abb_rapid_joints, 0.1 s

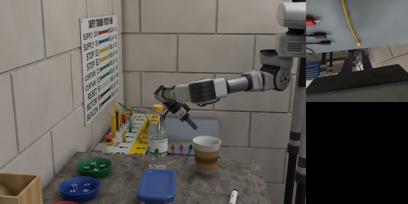R joints -46 88 104 104 -127 -88 -73, 583 -99 78, -64 -24 -73, 35 -94 0, 25. Torso joints 688. Base. Camera 363 1634 641, 23 -94 -25, -97 -24 0
MoveAbsJ [-46.1,87.5,104.0,103.7,-126.7,-87.9,-73.3], vmax, fine, tool0;
g_MoveTo 24.9;
Set_torso [688.2];
Set_base [0.0,0.0,0.0];

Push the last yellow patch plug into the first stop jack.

MoveAbsJ [-45.6,84.8,106.3,102.9,-128.2,-86.4,-73.5], vmax, fine, tool0;
Set_torso [682.4];
Set_base [0.0,0.1,0.0];
